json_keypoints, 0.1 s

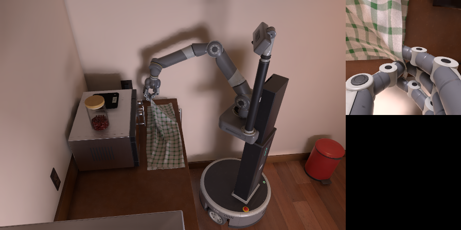R 670 288 1045, 23 9 -97, 65 73 22, 0, tips 0 -10 176, 30 -2 175, 0 12 181, -30 -2 175. Camera -479 1373 2166, 50 -58 -64, -77 -64 -1
{"arm": {"points": [642.6, 278.1, 1161.4, 663.3, 281.2, 1042.9, 676.3, 295.7, 1047.2], "thumb": [0.0, -9.9, 176.1], "index": [30.3, -1.7, 175.4], "middle": [0.0, 12.3, 180.9], "ring": [-30.3, -1.9, 175.4]}}

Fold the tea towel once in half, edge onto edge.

{"arm": {"points": [645.7, 279.2, 1158.4, 665.7, 282.0, 1039.7, 678.8, 296.5, 1044.0], "thumb": [0.0, 2.5, 170.4], "index": [30.3, -2.1, 175.2], "middle": [0.0, -1.9, 175.5], "ring": [-30.3, -2.3, 175.2]}}
